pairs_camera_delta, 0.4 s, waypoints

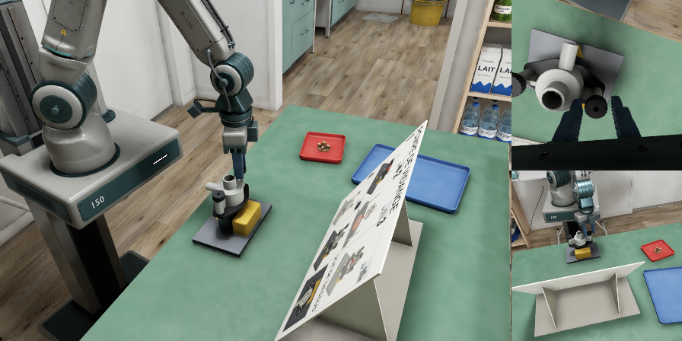R -36 -7 933, 4 81 58, 7 -59 81, 35. Camera 674, -4 -81 -59

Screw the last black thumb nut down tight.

position x=+0 y=+0 z=+0 rotation rx=-2.2 ry=-41.0 rz=-29.7
